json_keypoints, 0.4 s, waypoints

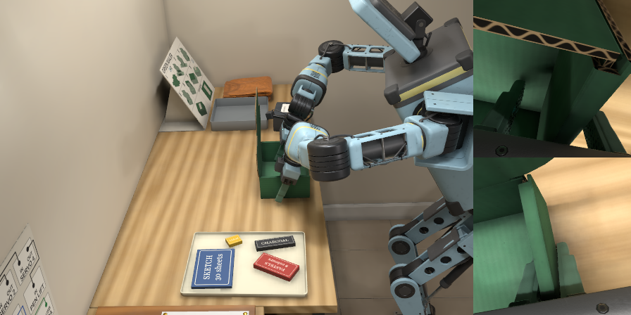R 553 -45 22, 39 7 -92, 17 -98 0, 13. L 513 182 22, 37 6 -93, -17 98 0, 60. Base. Camera 266 1580 970, 23 -84 -50, -97 -22 -7
{"right": {"points": [505.8, -53.7, 132.0, 549.7, -29.0, 21.8, 555.4, -61.5, 21.8]}, "left": {"points": [468.6, 174.1, 133.5, 506.2, 220.8, 22.1, 520.1, 142.4, 22.4]}, "base": [0.0, 0.0, 0.000]}

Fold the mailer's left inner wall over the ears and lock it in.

{"right": {"points": [505.7, -53.8, 131.6, 548.5, -23.9, 21.4, 556.1, -67.0, 21.3]}, "left": {"points": [468.6, 174.1, 132.5, 501.8, 245.6, 21.1, 524.5, 117.6, 21.5]}, "base": [0.2, -0.1, 0.000]}
